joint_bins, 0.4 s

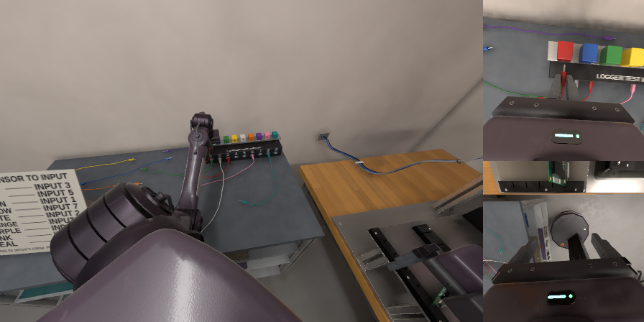R joints 147 46 -115 137 -74 39 -148, 325 -157 1118, 0 0 -100, -56 -83 0, 110. L joints 13 17 37 98 0 -95 12, 465 590 940, 25 32 -91, 78 -63 0, 11. Torso joints 750. Base. Head 42 45. Camera 115 56 1463, 52 47 -71, 67 -74 0

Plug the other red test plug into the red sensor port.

128 128 128 128 128 128 128 255 131 130 129 125 127 128 127 0 128 128 128 128 128 128
